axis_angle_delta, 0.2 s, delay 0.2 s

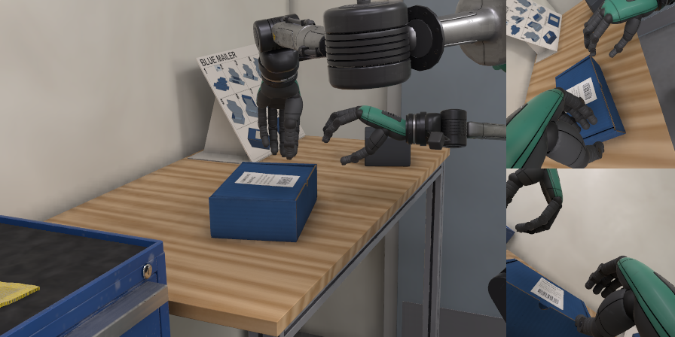R 468 82 136, 67 41 -62, 53 31 79, 40, tips 15 19 124, 21 74 125, 4 75 125, -12 75 122, -28 77 109. L 431 267 174, -9 11 -99, -64 76 14, 26, tips 15 -26 124, 21 -67 125, 4 -67 125, -13 -68 122, -28 -70 109. Base. Camera -387 1209 484, 67 -69 -26, -73 -69 -3

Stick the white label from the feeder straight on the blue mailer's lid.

right position: 0.1 0.0 0.0; rotation: 0.36 -0.69 -0.63 0.1; gripper: 4.0; thumb: 0.0 0.0 0.0; index: 0.0 0.1 0.0; middle: 0.0 0.0 -0.1; little: 0.0 0.0 0.0
left position: -0.6 0.9 0.5; rotation: 0.24 0.95 -0.20 0.5; thumb: 0.0 0.0 0.0; index: 0.0 0.0 0.0; middle: 0.0 -0.1 0.0; ring: 0.0 0.0 0.0; little: 0.0 0.0 0.0
base: 0.0 0.0 0.0
